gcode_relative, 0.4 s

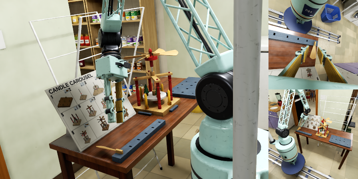R 461 -90 143, -18 46 -87, 20 88 42, 43. Base. Camera -14 801 579, 37 -87 -31, -93 -36 -11

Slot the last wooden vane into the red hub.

G91 G1 X9.5 Y37.5 Z-66.6 A0.1 B0.6 C-0.3 S43.4
